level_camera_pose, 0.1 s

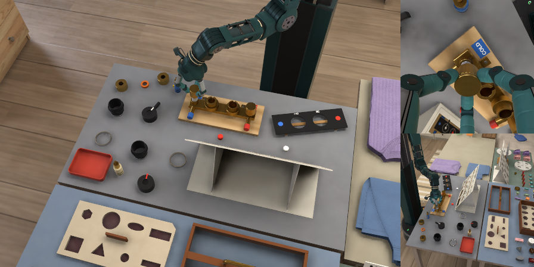R -63 1213 936, 0 100 0, 99 0 12, 30, tips 0 -22 152, 20 12 152, -20 12 152. Base. Camera 1321, -3 85 53, 100 3 0
R484803484500600500599500512030t500500500i500500500m500500500 B500500500

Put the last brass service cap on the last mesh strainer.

R484803484500600500599500512015t500511496i486490493m514491493
